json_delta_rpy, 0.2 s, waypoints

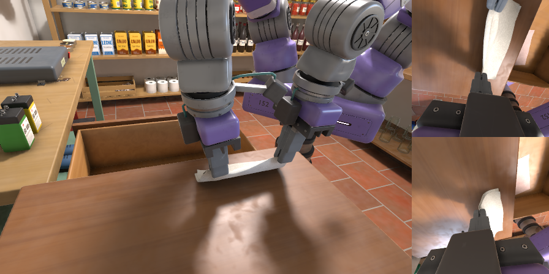R 546 -96 881, -19 11 -98, -74 -67 7, 2. L 446 -6 878, 0 -10 -100, -67 -74 7, 2. Camera 835 11 1137, -76 -35 -54, -45 89 6

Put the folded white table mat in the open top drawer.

{"right": {"position": {"x": -17.7, "y": -18.6, "z": 35.5}, "rotation": {"roll": 0.0, "pitch": -0.2, "yaw": 0.2}, "grip": 0.00}, "left": {"position": {"x": -17.1, "y": -18.9, "z": 35.1}, "rotation": {"roll": -0.1, "pitch": 0.0, "yaw": -0.5}, "grip": 0.00}}
